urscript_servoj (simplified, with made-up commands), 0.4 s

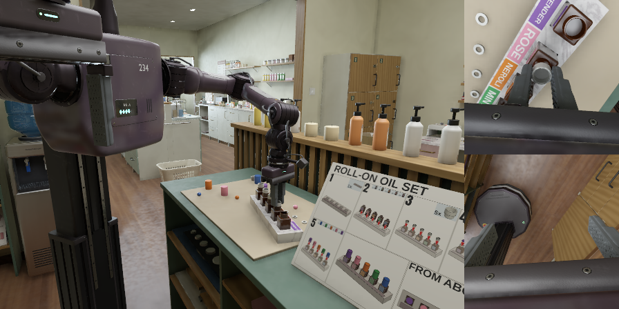R joints -5 131 15 106 -84 42 115, 401 -402 426, 0 0 -100, 0 -100 0, 110. L joints 77 69 -97 108 -73 -10 -75, 404 321 104, 0 0 -100, -40 -92 0, 22. Torso joints 860. Base. Camera 666 -571 478, -42 88 -23, 90 43 -1
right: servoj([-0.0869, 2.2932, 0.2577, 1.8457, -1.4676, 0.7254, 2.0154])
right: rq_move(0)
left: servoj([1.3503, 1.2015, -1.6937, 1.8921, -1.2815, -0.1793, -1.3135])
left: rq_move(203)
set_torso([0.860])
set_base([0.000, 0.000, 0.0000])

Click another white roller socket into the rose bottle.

right: servoj([-0.0810, 2.2918, 0.2558, 1.8480, -1.4708, 0.7256, 2.0138])
left: servoj([1.3434, 1.2007, -1.6980, 1.8950, -1.2714, -0.1890, -1.3108])
left: rq_move(162)
set_base([0.000, 0.000, -0.0005])
